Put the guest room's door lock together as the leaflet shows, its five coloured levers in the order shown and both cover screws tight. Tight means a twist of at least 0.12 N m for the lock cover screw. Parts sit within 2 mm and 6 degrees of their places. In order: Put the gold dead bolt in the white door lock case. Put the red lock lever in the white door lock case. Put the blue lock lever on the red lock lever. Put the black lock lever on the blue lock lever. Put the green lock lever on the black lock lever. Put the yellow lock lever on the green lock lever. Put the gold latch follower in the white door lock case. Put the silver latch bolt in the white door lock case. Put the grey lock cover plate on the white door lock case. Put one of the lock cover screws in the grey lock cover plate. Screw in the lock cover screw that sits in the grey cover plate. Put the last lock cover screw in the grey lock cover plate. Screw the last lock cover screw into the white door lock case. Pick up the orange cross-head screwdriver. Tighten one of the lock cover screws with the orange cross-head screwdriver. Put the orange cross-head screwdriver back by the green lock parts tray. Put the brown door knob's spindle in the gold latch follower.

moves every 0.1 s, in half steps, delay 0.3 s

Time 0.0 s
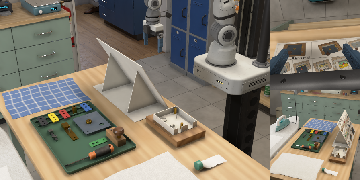C529 R520678691501600500555500416110e594566708

hold
R500494500
R500480500e500482500
R500466500e500464500
R500462500e497456499
R500472500e497468499
R500486500
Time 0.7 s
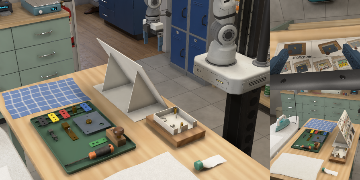C529 R520675691501600500555500416110e594565708

hold
hold
hold
R499496498
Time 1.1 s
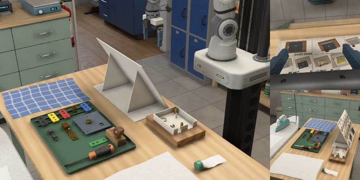C529 R520670691501600500555500416110e594559708

R485480490500496500500
R468460479500490500500
R443432464500480500500
R425412453498470501500
R415400447498464501500
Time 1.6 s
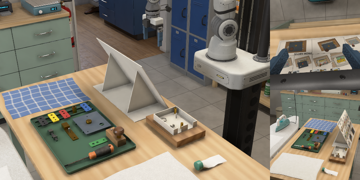C529 R519669690501600500555500417110e594559708

R418402448498466501500
R431420456501474502500
R452444468501484502500
R475472484500492500500
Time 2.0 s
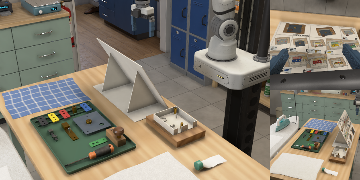C529 R505653682501600500570500428110e588560706

R493490495
hold
hold
hold
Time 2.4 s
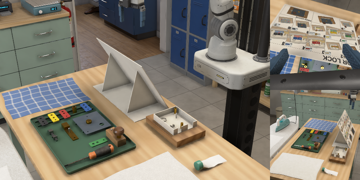C529 R495640675500600500579500438110e581562703

B505500500
B513500500
B523500500
R496502498500500500500 B532500500
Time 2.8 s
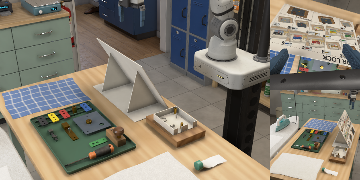C529 R495640675500600500579500438110e581562703

R497500499 B539500499
B544500499
B547500499
B547500499
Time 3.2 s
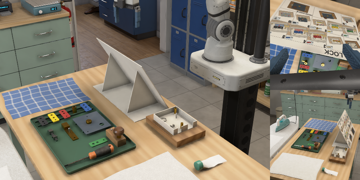C529 R488640670500600500579500438110e574562698

B545500498
B542500498
B536500498
B527500498
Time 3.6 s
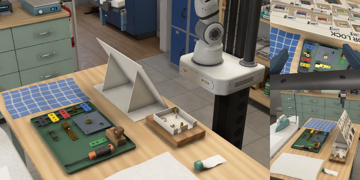C529 R472640660500600500579500438110e559562688

B518500498
hold
hold
hold
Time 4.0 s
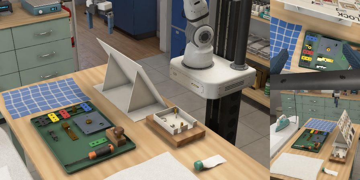C529 R459640652500600500579500438110e546562680

R494520485500500500460 B500500500
R482544464500500500460
R470576439500500500460
R463596422
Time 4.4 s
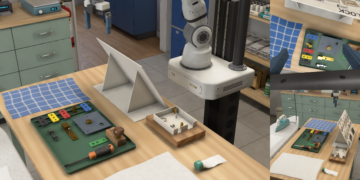C529 R458640651500600500579500438110e545562679

R460610413500500500460
R458614409500498500460
R459614411498498501460
R459614411498500501460
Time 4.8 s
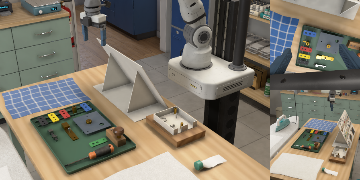C529 R453653641500600500579500438091e535566673

R459614411498500501460
R458614409498500501467
R458612409
R458612409
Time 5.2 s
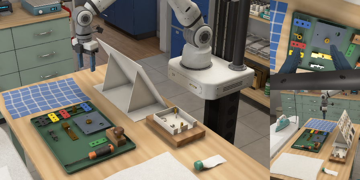C529 R445676623501600501579500439055e519578661

R458612409
R460610413499498503500
R468588431
R477562451
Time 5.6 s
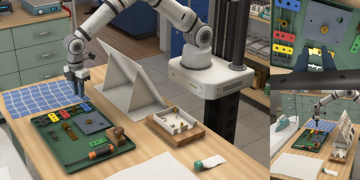C529 R437699604501600500579500439022e506596647

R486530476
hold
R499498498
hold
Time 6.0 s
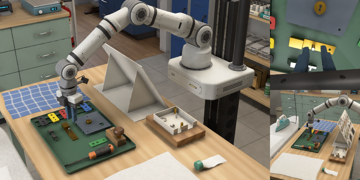C529 R430718590500600501580500439022e498616637

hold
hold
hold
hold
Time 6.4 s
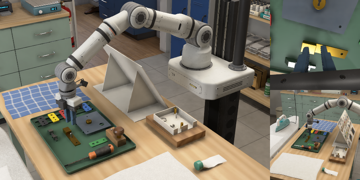C529 R430719589500600500580500439022e498618636

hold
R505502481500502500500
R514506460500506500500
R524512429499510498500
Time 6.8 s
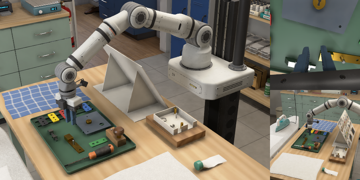C529 R430719589500600500580500439022e498618636

R530514412499512498500
R528512420500510500500
R522508442500508500500
R511502471
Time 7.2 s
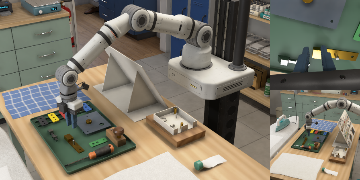C529 R432720581500600500577500436022e499621632

hold
R500500500
hold
hold
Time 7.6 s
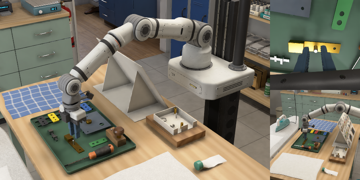C529 R437722569500600500573500432022e501628625

R494514494
R489530488
R490544490
R495542496
R501526502
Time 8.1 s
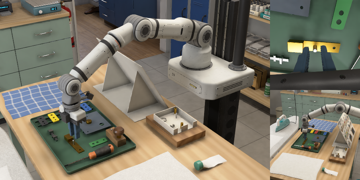C529 R436723568500600500573500432022e501629625

hold
hold
R500498500500500500478
hold
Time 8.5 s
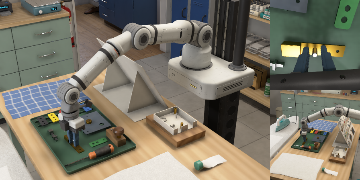C529 R435731567500600500573500432022e499637624

hold
R500500500
hold
hold
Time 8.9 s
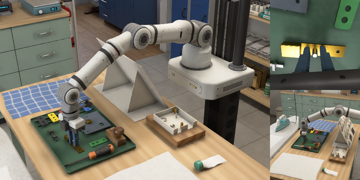C529 R435731567500600500573500432014e499636624

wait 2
R501474502498492501500
R508446502498480501500
R529406507498460504500
R558390513499440503500
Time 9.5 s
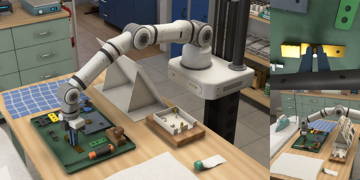C529 R435731567500600500573500432009e499637624

R591398518498420504500
R614426523498410504500
R623454527497404502500
R625470526497404502500
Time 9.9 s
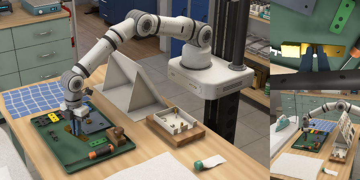C529 R440716568499600498588500453009e504619626

R621486526497402499500
R620494524497402499500
R618498525496402498500
R616498526496404498500
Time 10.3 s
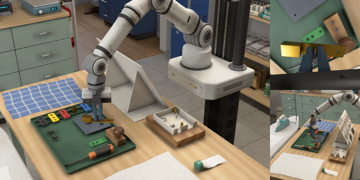C529 R464705573500600494599501517009e518595632

R616498526496402498500
R618498525498402497500
R621500526499402494500
R624500528499404494500
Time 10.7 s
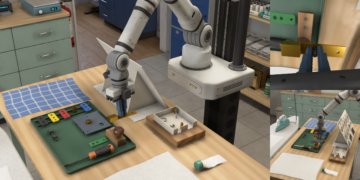C529 R488704579505600493565502576009e529584636

R631504532499404494500
R636506533500406496500
R638516532502412495500
R630528530502424496500
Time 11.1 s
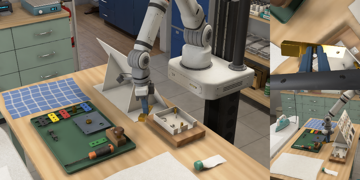C529 R512704585512599498503502600009e540577638

R595540522502446496500
R555542512501466497500
R521530504501484497500
hold
